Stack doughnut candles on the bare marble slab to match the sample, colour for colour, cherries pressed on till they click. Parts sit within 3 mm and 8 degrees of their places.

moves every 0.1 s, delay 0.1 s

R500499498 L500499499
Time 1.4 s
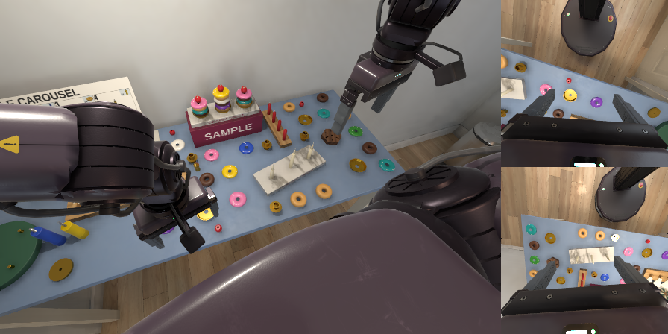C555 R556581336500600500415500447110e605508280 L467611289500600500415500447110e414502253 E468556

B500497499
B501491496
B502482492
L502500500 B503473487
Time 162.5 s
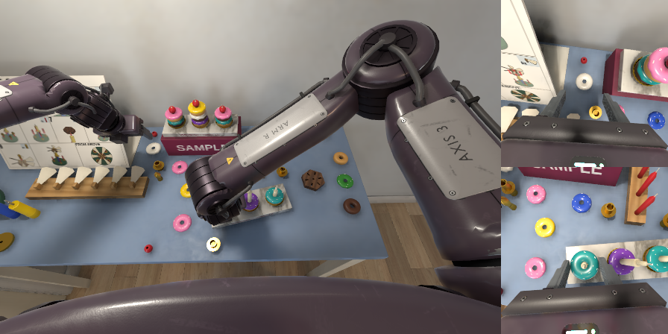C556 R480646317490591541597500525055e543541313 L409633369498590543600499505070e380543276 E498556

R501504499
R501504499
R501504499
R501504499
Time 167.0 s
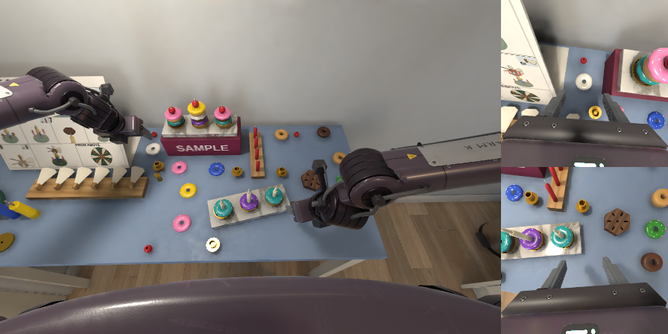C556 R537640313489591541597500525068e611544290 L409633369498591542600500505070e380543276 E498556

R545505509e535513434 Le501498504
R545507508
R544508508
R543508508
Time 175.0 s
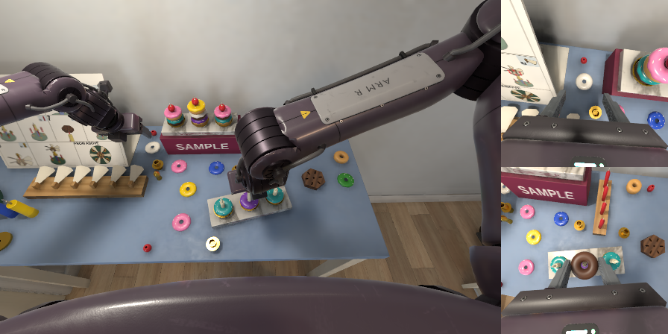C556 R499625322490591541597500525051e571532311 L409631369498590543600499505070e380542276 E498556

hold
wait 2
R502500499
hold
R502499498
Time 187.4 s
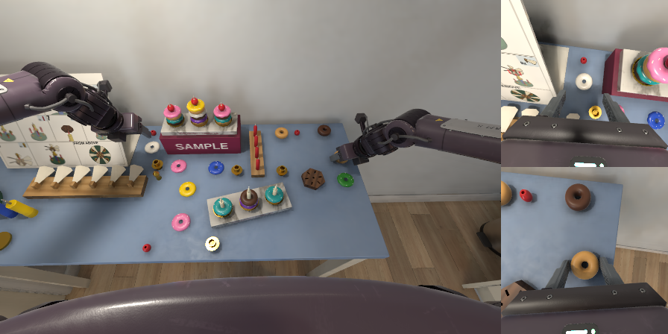C556 R581658367490591541597500524053e617552283 L409631369498590543600500505070e379542276 E498556

R500499499501500500496
hold
R500499498500500500496
R500499499
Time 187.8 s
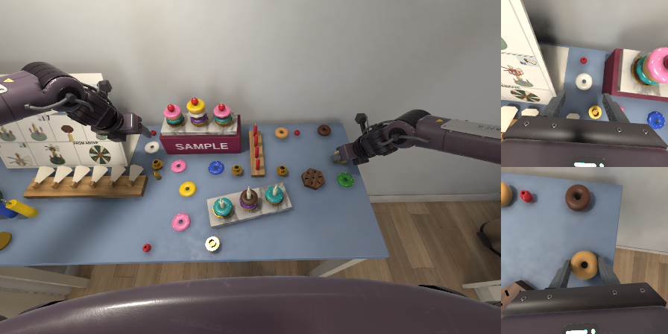C556 R581658367490590541597500524050e617552282 L409631369498590543600500505070e379542276 E498556

hold
R500499499
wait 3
R500496499
R500493499
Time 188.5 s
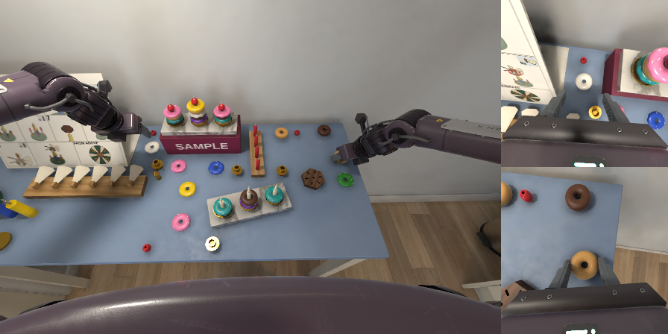C556 R581657367490591541597500524050e617552282 L409631369498590543600500505070e379542276 E498556

R500487498
R499482498
R497477497
R494474496
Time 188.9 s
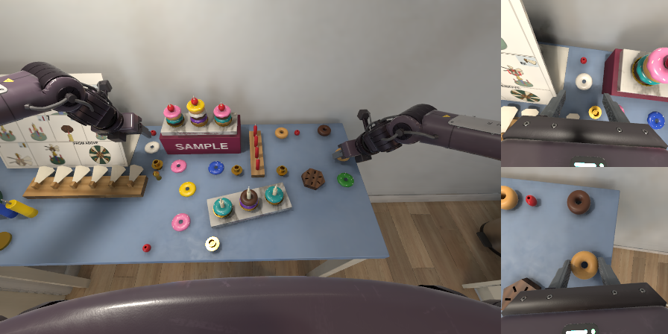C556 R581652367490590541597500524050e618551280 L409631369498590543600500505070e379542276 E498556

R486470493
R477469489e500488499
R469473485e497488504
R463479483
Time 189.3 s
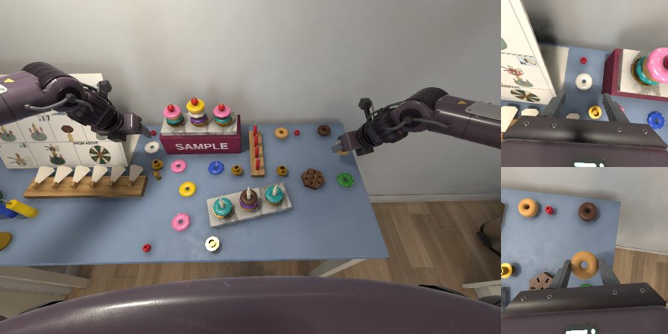C556 R574641364490590541597500524050e620547278 L409631369498590543600500505070e379542276 E498556

R460485482
R459488483
R459488483
R460487482e484491520
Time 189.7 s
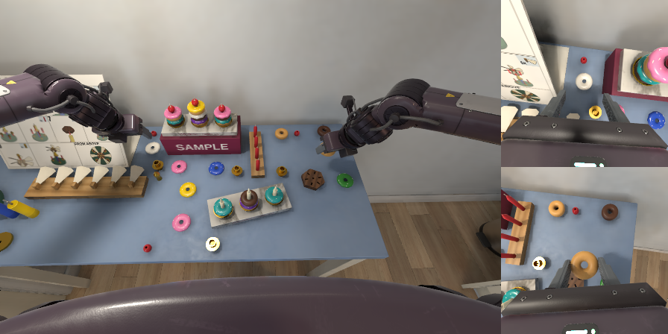C556 R558634357490590541597500524050e617545282 L409632369498590543600500505070e380543276 E498556

R460487481
R461487481
R461487481
R461487481
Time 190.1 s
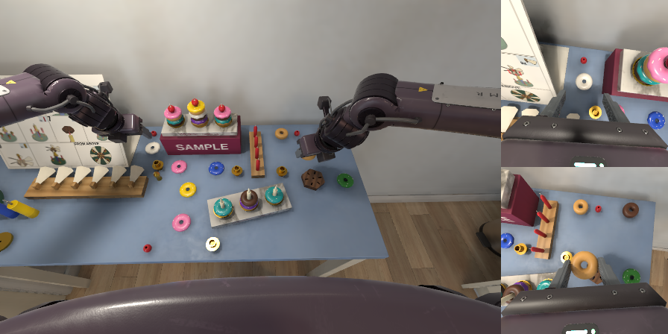C556 R540628349490591541597500524050e611541290 L409632369498590543600500505070e380542276 E498556

R461489480e471490523
R460491479e467490523
R459492480e464492523
R459493481e461493522
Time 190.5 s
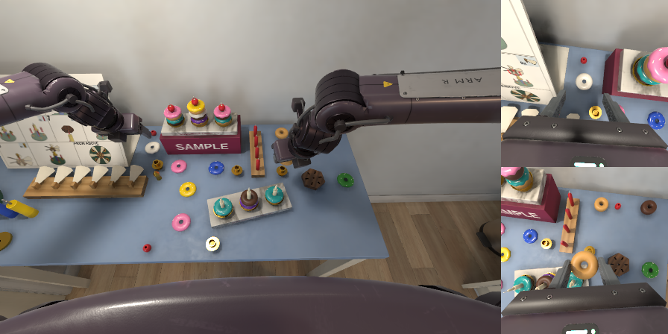C556 R522623341490591541597500524050e598536300 L409631369498590543600500505070e380542276 E498556

R460495481e459495520
R461497481e458497517
R460498480e454490513
R461500478e451486509
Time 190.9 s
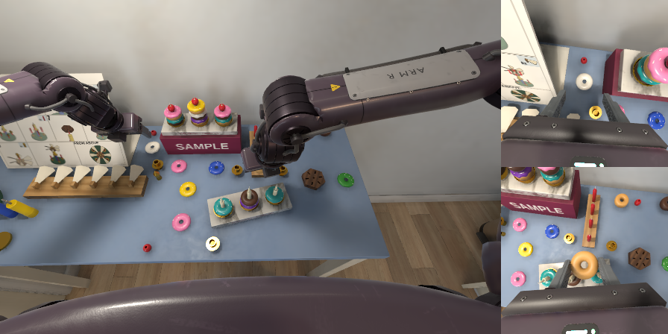C556 R504621333490591541597500524050e580533309 L409631369498590543600499505070e380542276 E498556

R463504477e452489506
R467508477e454491503
R473512480e461497501
R480514483e470506501
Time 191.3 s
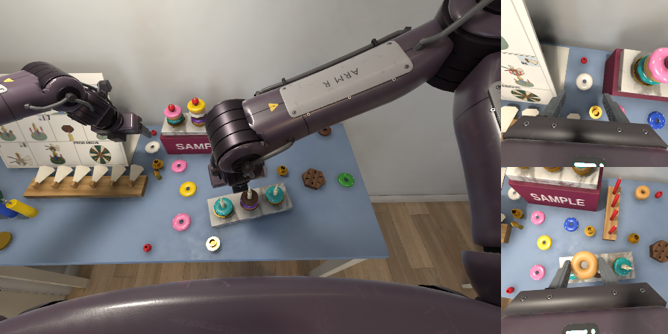C556 R488623324490591541597500524050e559528311 L409631369498590543600499505070e380542276 E498556

R486513485e479510502
R491511487e484508501
R495508491
R497505494
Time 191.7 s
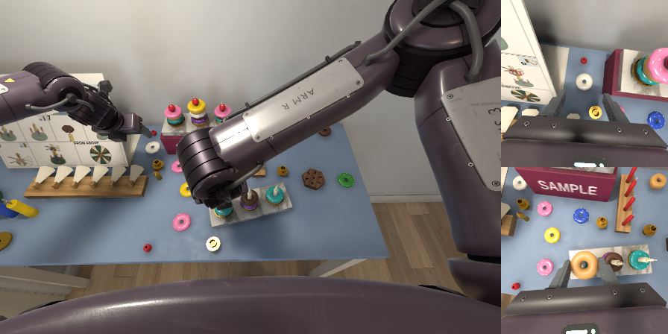C556 R480629318490591541597500524050e548531312 L409631369498590543600499505070e380542276 E498556

hold
hold
hold
hold
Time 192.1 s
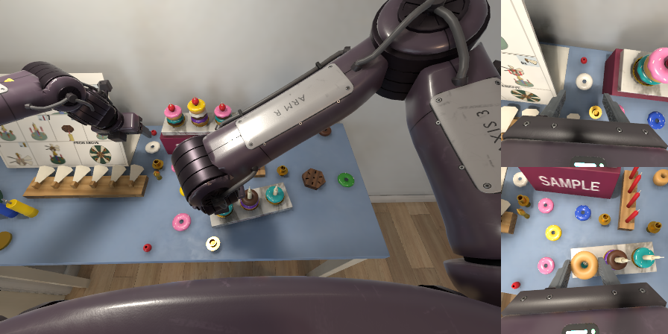C556 R479630317490591541597500524050e546532312 L409631369498590543600499505070e380542276 E498556

hold
R502499499
hold
hold
R501500499
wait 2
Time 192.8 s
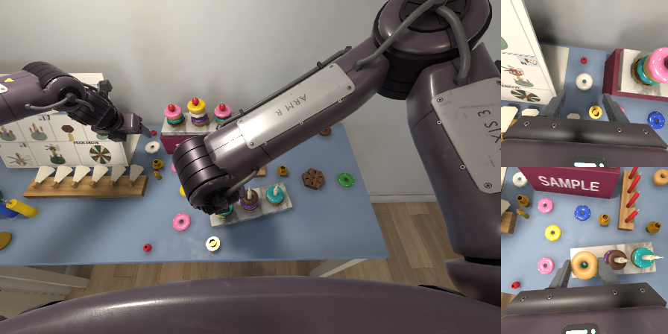C556 R480630317490591541597500524050e546532312 L409631369498590543600499505070e380542276 E498556

R501500499
R500502500
R500503500
R501504499
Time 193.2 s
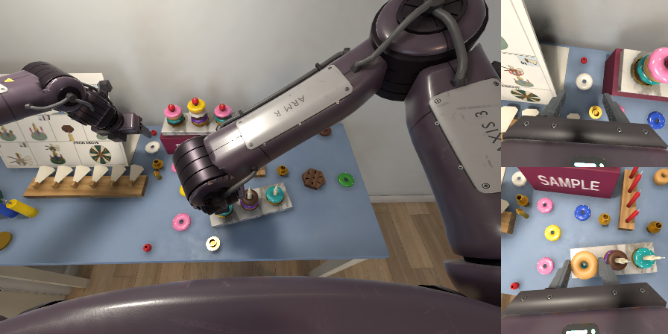C556 R479631317490591541597500524050e546532312 L409631369498590543600499505070e380542276 E498556

R501504499
R501504499
R501505499
R502505499
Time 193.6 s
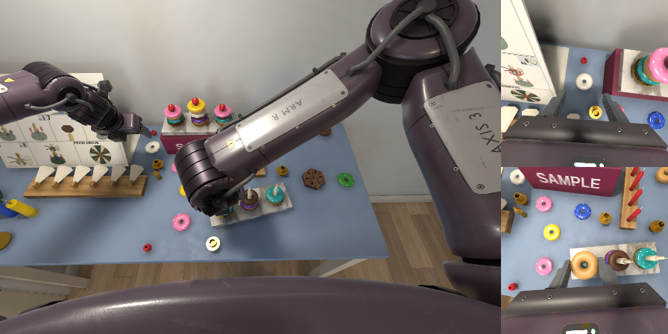C556 R479633317490591541597500524050e545533312 L409631369498590543600499505070e380542276 E498556

R502505500
R501505500
R501504500
R501504499
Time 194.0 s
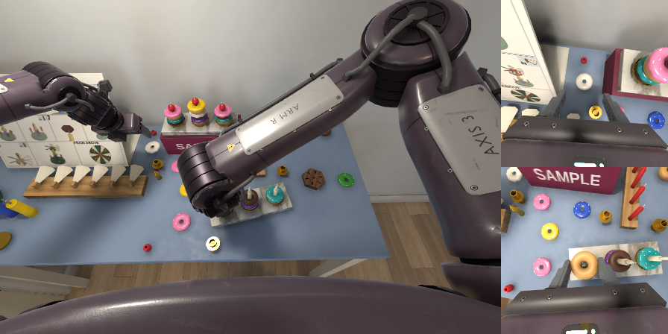C556 R480636317490591541597500524050e545535312 L409631369498590543600499505070e380542276 E498556

R501505498
R501505498
R501505499
R501505499
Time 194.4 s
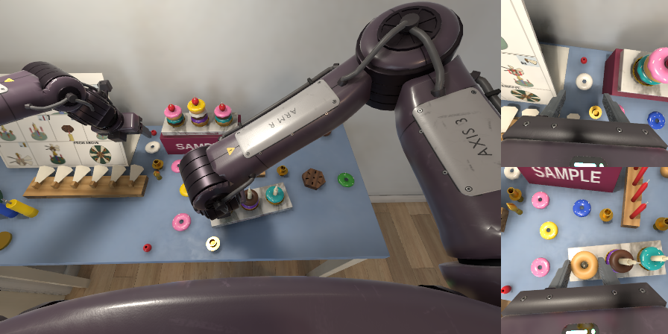C556 R480638317490591541597500524050e545536313 L409631369498590543600499505070e380542276 E498556

R501505499
R501504499
R501505499
R501505499
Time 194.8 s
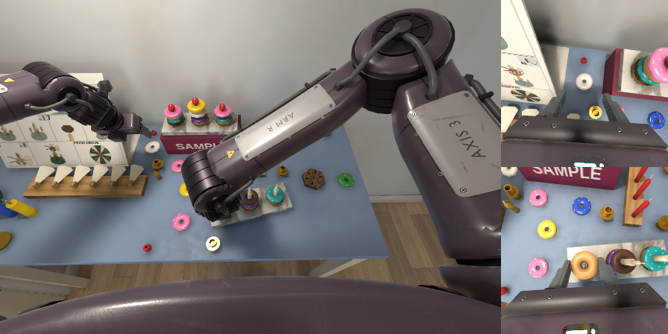C556 R480641317490591541597500524050e544538313 L409631369498590543600499505070e380542276 E498556

R501505499
R501505500
R501505500
R501505500
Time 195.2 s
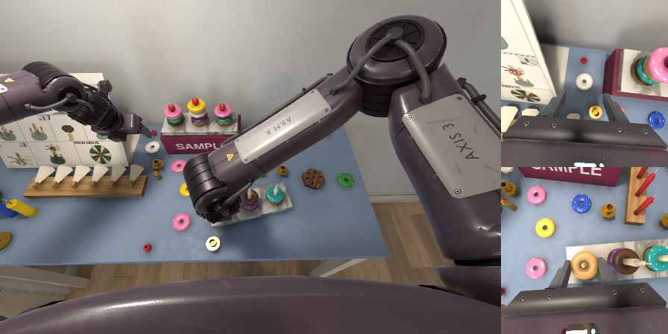C556 R480643317490591541597500524050e544540313 L409631369498590543600499505070e380542276 E498556

R501504500
R502503499
R502503500
R501503500
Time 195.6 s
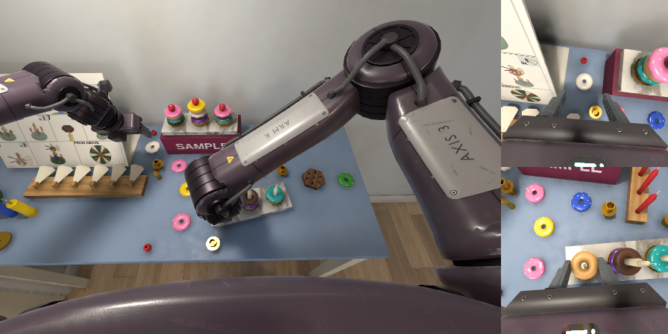C556 R480645317490591541597500524050e543541313 L409631369498590543600499505070e380542276 E498556

R501502500
hold
hold
R501500499500500500515
R501500499500500500512
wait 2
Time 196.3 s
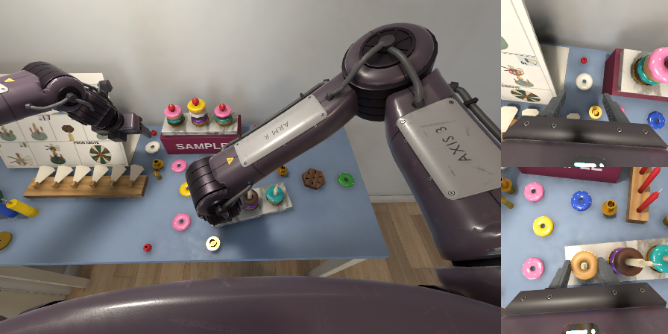C556 R480646317490591541597500524050e543542313 L409631369498590543600499505070e380542276 E498556

hold
hold
R501499499
R501496499
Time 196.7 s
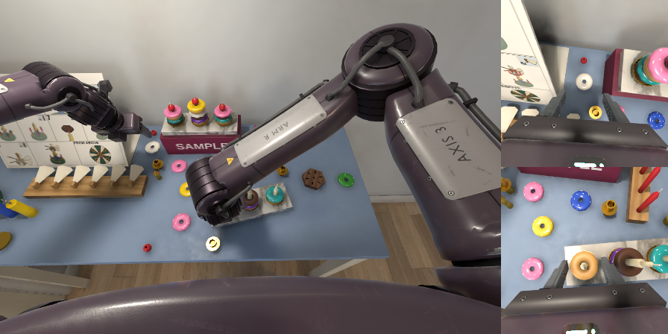C556 R480646317490591541597500524062e543542313 L409631369498590543600499505070e380542276 E498556

R501493498
R501488498
R501483499
R502477499
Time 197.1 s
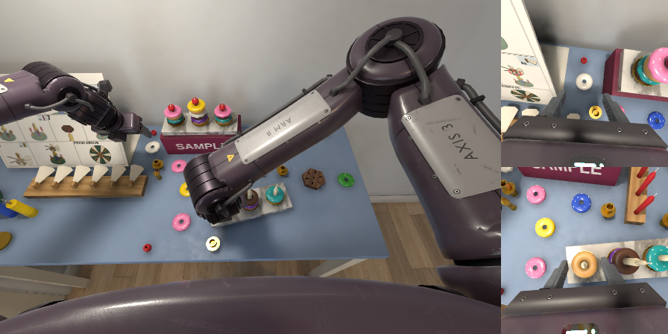C556 R480642317490591541597500524062e544540313 L409631369498590543600499505070e380542276 E498556

R503472498
R504466499e511478497
R508463503e516475496
R517467511
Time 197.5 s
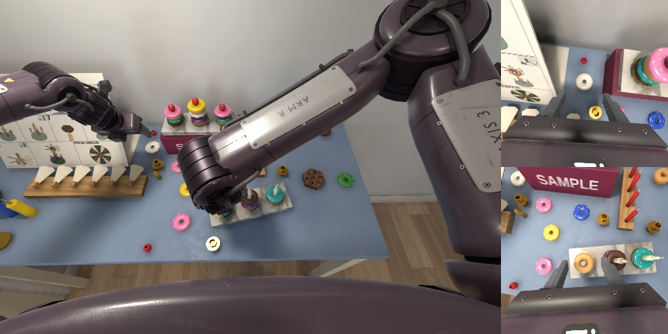C556 R481629317490591541597500524062e547532312 L409631369498590543600499505070e380542276 E498556

R526475520
R531487526
R533496529
R534501528
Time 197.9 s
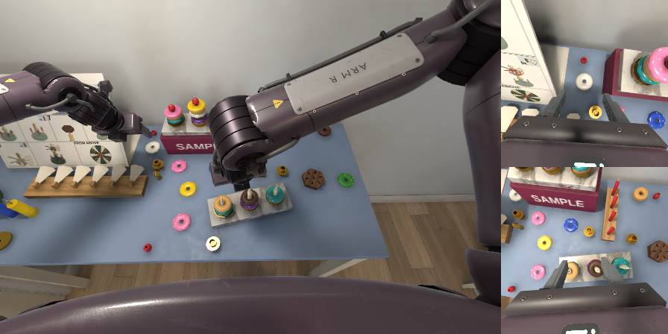C556 R492621327490591541597500524062e562526311 L409631369498590543600499505070e380542276 E498556

R534502528500501500500
R534503527500502500500
R534504527500502500500e530504492
R534504528501503500500e527503491
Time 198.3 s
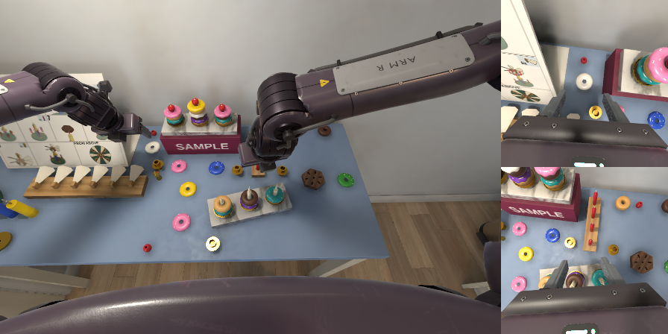C556 R507622339491591541597500523062e579528307 L409631369498590543600499505070e380542276 E498556

R533504528501503500506e524505491
R533504529500503500500e521506492
R533504530500504500500e518506493
R534505530500504501500e515507493
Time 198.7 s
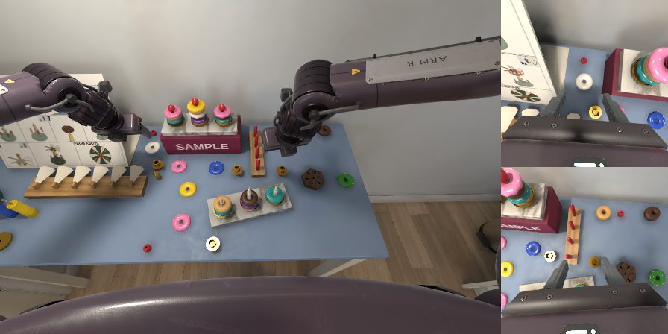C556 R521624353492591541598500518068e590530303 L409631369498590543600499505070e380542276 E498556

R534506530500504500500
R533505531500504500500
R532507531501504500500
R532508530501504500500
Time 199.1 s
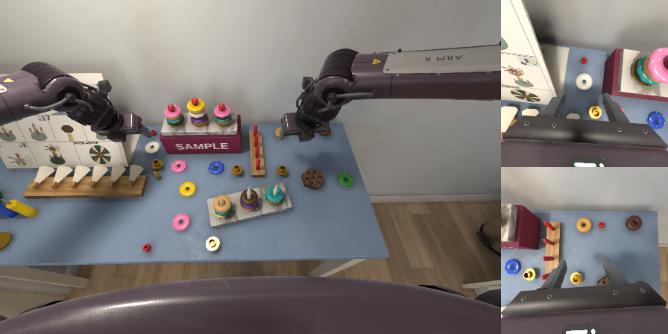C556 R535627367495591541599500512068e596532300 L409631369498590543600499505070e380542276 E498556

R532507530500504500500
R533507529500504500500
R533508529501503500500
R533509528501503500500e500516504
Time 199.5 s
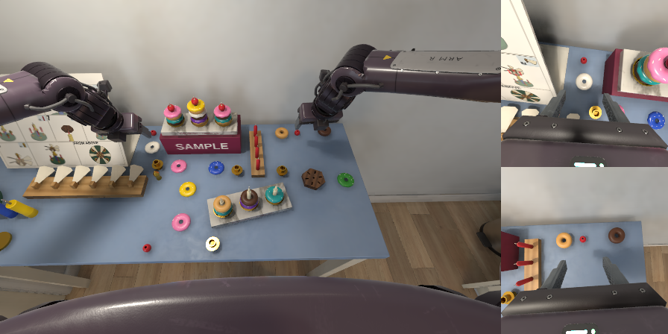C556 R550631380497591542600500506068e597536300 L409631369498590543600499505070e380542275 E498556

R531511527500503501500
R529515525
R525518523501501500500
R522518519
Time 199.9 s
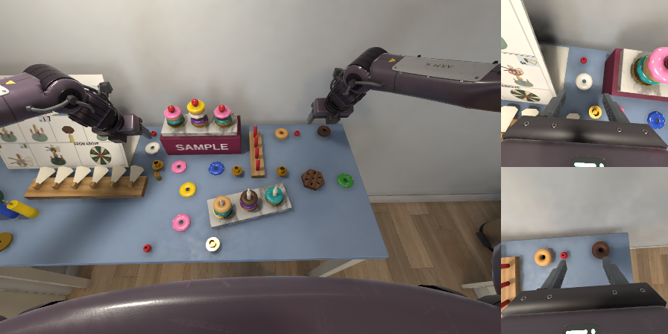C556 R563638392498591542600501503068e597542302 L409632369498590543600500505070e380542276 E498556

R519517514
R515514511
R511510508
R508506505
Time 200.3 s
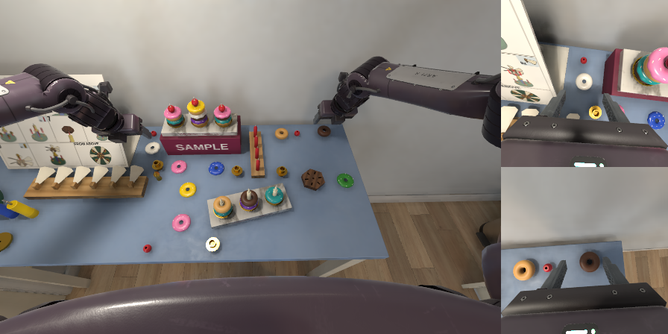C556 R570645399498591542600501503068e593548304 L409632369498590543600500505070e380542275 E498556

R505504503
R502501501
hold
hold
hold
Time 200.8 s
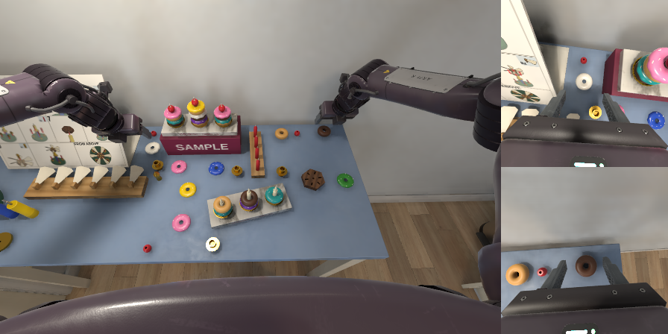C556 R572647400498591542600501503068e592550305 L409632369498590543600499505070e380542275 E498556

hold
hold
R500499498
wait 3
R500500498
R500502498
R500506497
R501510497
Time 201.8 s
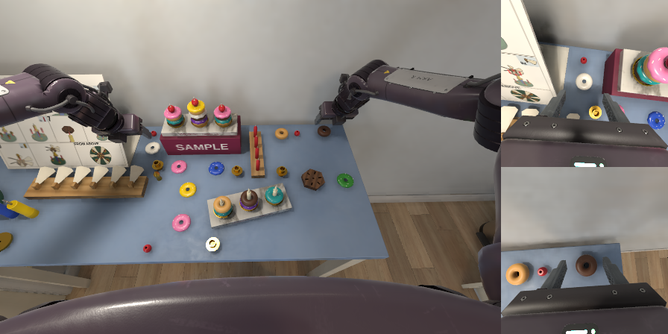C556 R572647400498591542600501503068e592550305 L409632369498590543600499505070e380542275 E498556

R502515497
R502517497500501499500
R501515497
R500512497500500500500
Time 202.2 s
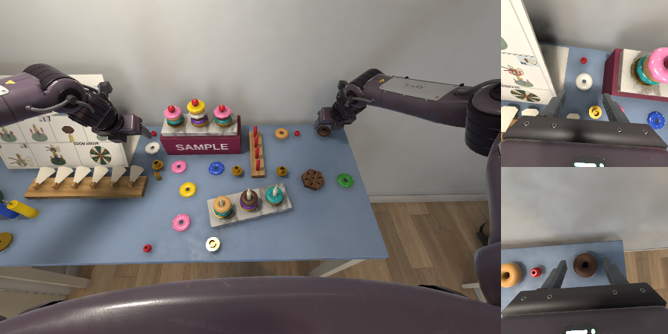C556 R572653399499591542600500502068e591554306 L409632369498590543600500505070e380542275 E498556

R501508498
R500505499
R500501499
hold
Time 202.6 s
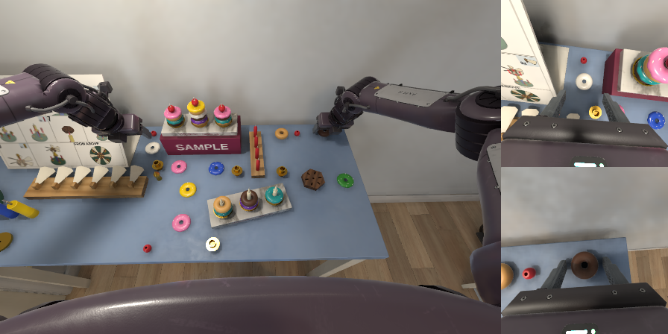C556 R572658399499591542600500502068e590556306 L409632369498590543600500505070e380542275 E498556

R501499498500500500496
hold
hold
hold
R500499499500500500496
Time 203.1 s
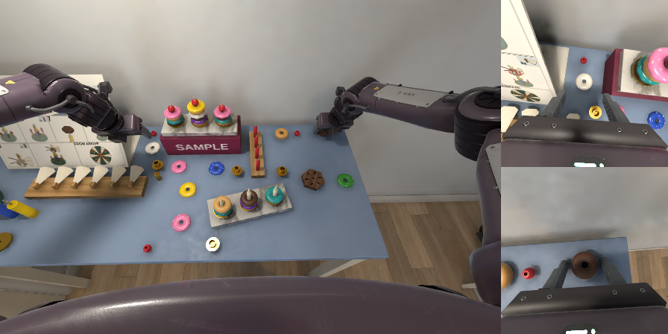C556 R572658399499591542600500502064e590557306 L409632369498590543600499505070e380542275 E498556

hold
R500499499500500500496
hold
R501499498500500500496
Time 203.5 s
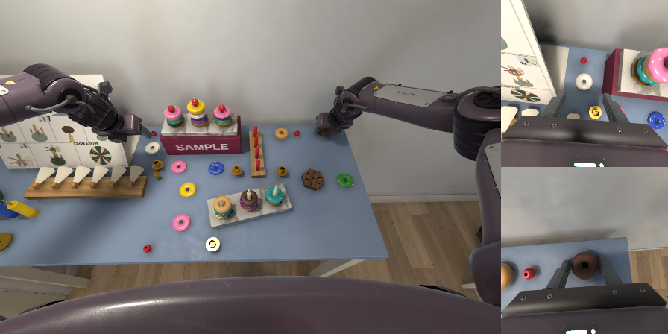C556 R572658399499591542600500502056e589557306 L409632369498590543600499505070e380542275 E498556

hold
R501499498501500500496
R500499499
R500499499500500500496
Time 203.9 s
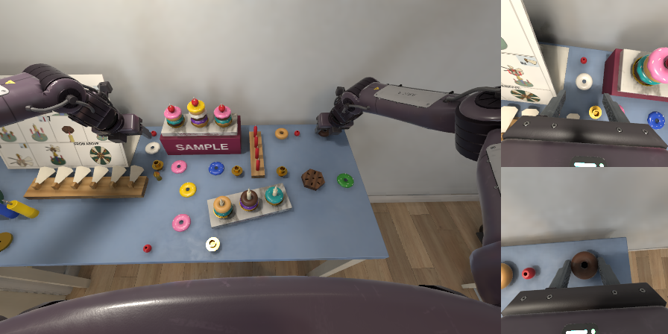C556 R572658399499591542600500502049e590557306 L409632369498590543600499505070e380542275 E498556

hold
hold
hold
R500496498
R500493498
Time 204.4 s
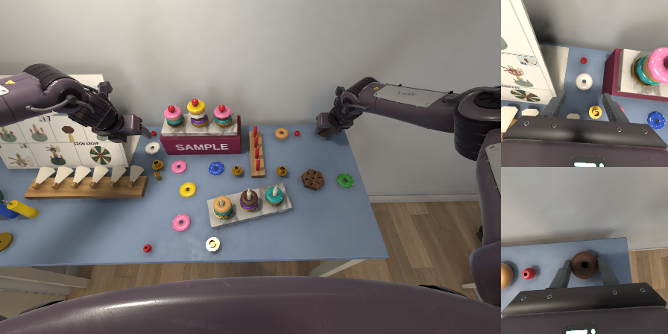C556 R572658399499591542600500502049e590557306 L409632369498590543600499505070e380542275 E498556

R500487499
R499482498
R498476496
R496472491
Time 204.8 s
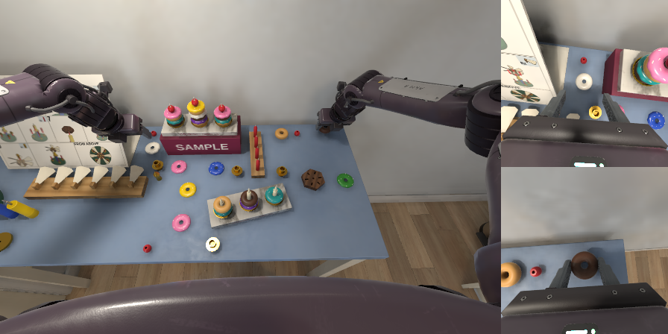C556 R572652399499591542600500502049e591554305 L409632369498590543600499505070e380542275 E498556

R489469484
R483471476500499500500e511479492
R478478469500497500500
R476486464499496500500
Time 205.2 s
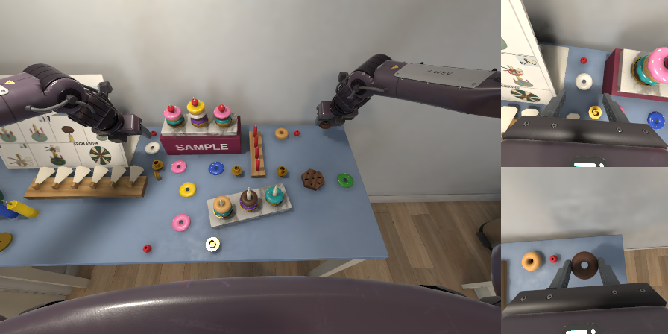C556 R566639391499590543600500503049e597545301 L409632369498590543600499505070e379542275 E498556

R474490462499496501500
R473491462500496501500
R473490462500495500500
R473489462500495500500
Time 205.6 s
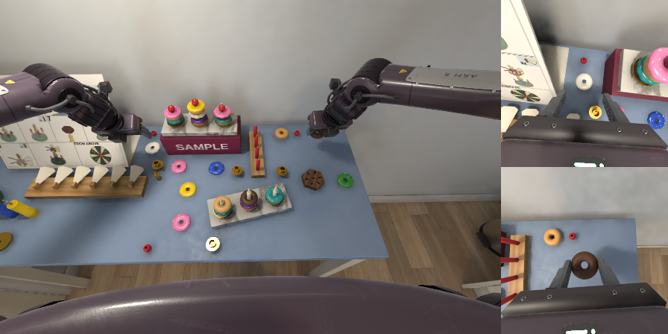C556 R554635375496590542600500510049e604541296 L409632369498590543600499505070e380542276 E498556

R473490462499495500500e501492497
R473491462499495500500e499492499
R474492461500495500500e498495500
R473492461500495500500e497495502
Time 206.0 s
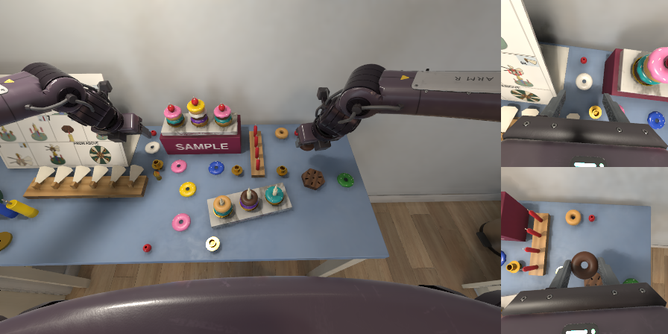C556 R542630359493591542598500517049e606537294 L409631369498590543600499505070e380542276 E498556

R473494462500496500500e493496506
R472495463500496500500e489496509
R473498464e486497510
R476500466499498500500e484498512
